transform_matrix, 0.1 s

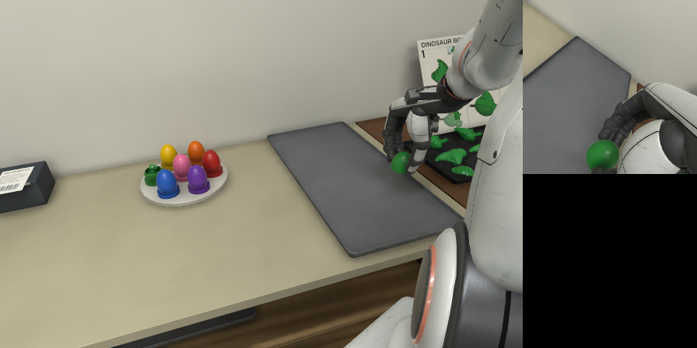R 407 -421 108, 0 -1 -100, 91 -41 0, 37, tips 21 35 176, 34 93 178, 9 94 178, -14 58 82, -31 59 74. Base. Camera 42 215 521, 70 -47 -55, -59 -81 -6
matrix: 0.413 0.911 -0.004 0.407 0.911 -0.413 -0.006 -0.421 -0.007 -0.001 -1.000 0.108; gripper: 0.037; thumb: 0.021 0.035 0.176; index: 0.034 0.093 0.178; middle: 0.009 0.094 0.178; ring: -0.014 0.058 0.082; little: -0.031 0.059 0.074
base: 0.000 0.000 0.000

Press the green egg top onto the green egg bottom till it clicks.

matrix: 0.412 0.911 -0.005 0.407 0.911 -0.412 0.003 -0.421 0.001 -0.006 -1.000 0.107; gripper: 0.022; thumb: 0.023 0.048 0.174; index: 0.033 0.086 0.177; middle: 0.008 0.089 0.176; ring: -0.014 0.059 0.080; little: -0.030 0.059 0.073
